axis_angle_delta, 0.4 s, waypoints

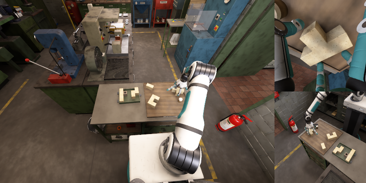R 642 -293 55, 0 0 -100, 95 -32 0, 105, tips 0 -61 147, 111 -36 131, 36 49 146, -35 49 147, -110 -36 131. Base. Camera 18 180 894, 60 -4 -80, -7 -100 0

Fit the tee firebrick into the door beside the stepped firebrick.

position: 0.0 0.0 -0.4; rotation: 0.59 0.72 -0.36 0.5; gripper: 10.3; thumb: 0.0 0.2 0.0; index: 0.3 -0.1 -0.3; middle: -0.1 -0.1 0.0; ring: 0.1 -0.2 0.0; little: -0.2 0.0 -0.3
base: 0.0 0.0 0.0
